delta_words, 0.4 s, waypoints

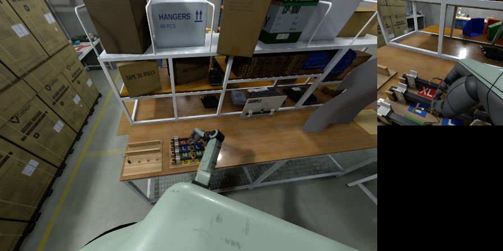R 22 811 559, -48 87 -7, -14 0 99, 4, tips 21 38 149, 22 68 150, 8 54 76, -14 52 67. Base. Head -69 49. Camera 911, 0 75 66, 100 0 0

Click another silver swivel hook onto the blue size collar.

R right 2 up 3 away 1 tipaway 0 open 13t499495500i498509500m500499507r501498508 B500500500
